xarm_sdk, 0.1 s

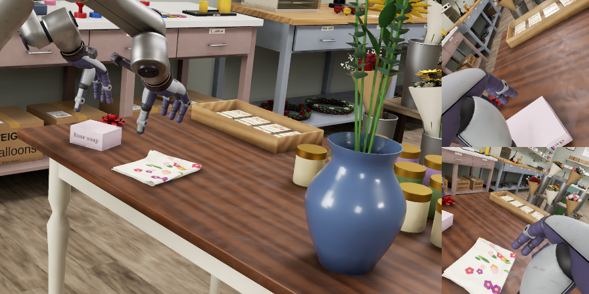R 539 -99 174, -3 34 -94, 81 56 18, 89, tips 16 -2 137, 27 104 138, 6 105 138, -17 105 134. L 486 247 125, 2 1 -100, -79 -61 -2, 106, tips 16 13 136, 28 -115 137, 5 -115 138, -18 -116 134. Camera -39 -1638 626, 42 86 -29, 91 -41 10
right.set_servo_cartesian([538.9, -99.4, 174.2, 169.1, -17.0, 127.8])
right.set_gripper_position(720)
right.move_thumb(15.9, -1.6, 137.0)
right.move_index(27.3, 103.9, 137.9)
right.move_middle(5.5, 104.8, 137.8)
right.move_ring(-16.6, 104.8, 133.8)
left.set_servo_cartesian([486.3, 247.5, 124.8, -178.8, -0.2, -52.1])
left.set_gripper_position(850)
left.move_thumb(16.5, 12.5, 135.6)
left.move_index(28.4, -114.8, 137.3)
left.move_middle(5.5, -115.4, 137.9)
left.move_ring(-17.6, -116.0, 133.9)

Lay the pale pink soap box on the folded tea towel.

right.set_servo_cartesian([514.5, -142.2, 188.1, 169.6, -16.0, 127.7])
right.move_thumb(15.4, -1.2, 136.9)
right.move_index(27.2, 103.9, 137.9)
right.move_middle(5.5, 105.0, 137.8)
right.move_ring(-16.8, 105.3, 134.0)
left.set_servo_cartesian([485.9, 247.4, 124.6, -178.7, -0.1, -52.0])
left.set_gripper_position(846)
left.move_thumb(16.2, 13.2, 135.5)
left.move_index(28.2, -114.5, 137.7)
left.move_ring(-17.6, -116.2, 133.8)
